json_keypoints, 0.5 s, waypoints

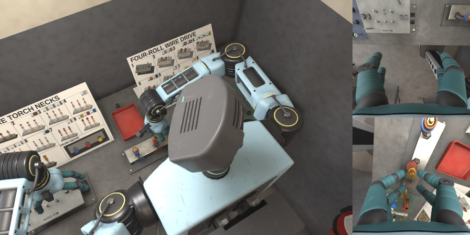R 359 18 160, 0 0 -100, 94 34 0, 23, tips 18 -19 131, 19 19 131, -19 19 131, -19 -19 131. L 244 375 333, 0 0 -100, 0 -100 0, 112, tips 19 66 131, 19 -66 131, -19 -66 131, -19 66 131. Base. Camera -88 165 1079, 45 -23 -86, -49 -87 -2
{"right": {"points": [359.0, 18.0, 280.3, 339.1, 10.5, 160.2, 379.3, 24.8, 160.3], "thumb": [18.5, -19.4, 131.3], "index": [18.6, 19.5, 131.1], "middle": [-18.6, 19.4, 130.8], "ring": [-18.6, -19.3, 130.9]}, "left": {"points": [244.7, 374.8, 452.7, 244.5, 308.7, 332.8, 244.5, 440.4, 332.5], "thumb": [18.6, 66.1, 131.0], "index": [18.6, -66.1, 131.0], "middle": [-18.6, -66.1, 131.0], "ring": [-18.6, 66.1, 131.0]}, "base": [0.0, 0.0, 0.000]}

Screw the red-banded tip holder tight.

{"right": {"points": [370.5, 25.5, 280.3, 360.5, 6.2, 160.4, 380.6, 44.2, 160.3], "thumb": [18.5, -20.0, 130.9], "index": [18.6, 19.4, 131.1], "middle": [-18.6, 18.9, 130.9], "ring": [-18.6, -18.7, 130.8]}, "left": {"points": [244.4, 374.5, 452.7, 244.3, 308.6, 332.8, 244.3, 440.3, 332.7]}, "base": [-0.1, 0.0, 0.000]}
